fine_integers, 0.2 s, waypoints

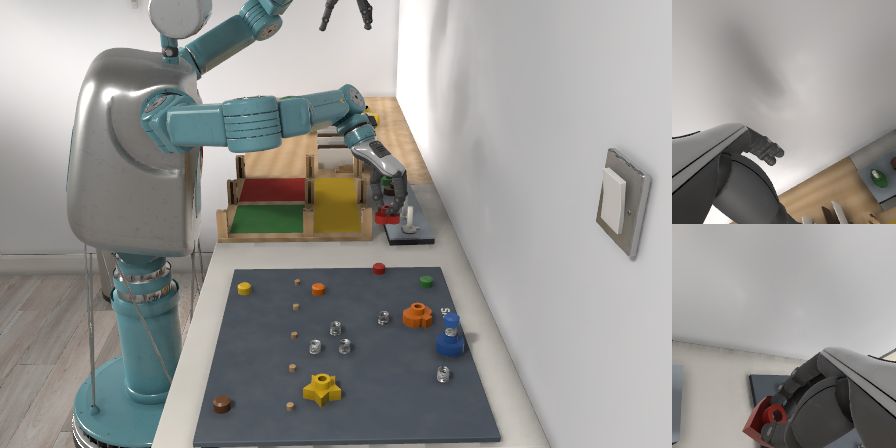R 520 -408 123, 2 -3 -100, 52 -85 4, 16, tips 15 29 125, 21 62 126, 4 59 125. L 562 81 414, 0 0 -100, -100 0 0, 96, tips 15 12 123, 21 -106 124, 4 -106 125. Base. Camera 103 -1614 652, 23 88 -41, 97 -25 0
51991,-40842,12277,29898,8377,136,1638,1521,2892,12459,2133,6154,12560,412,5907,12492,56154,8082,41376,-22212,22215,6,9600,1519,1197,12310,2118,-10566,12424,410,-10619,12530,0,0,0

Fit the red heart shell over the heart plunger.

52882,-38616,12258,29206,10555,174,169,1591,3616,12277,2124,5736,12379,429,5629,12357,56151,8104,41328,-22216,22214,2,9600,1519,1197,12310,2118,-10566,12424,410,-10619,12530,-4,-12,-1
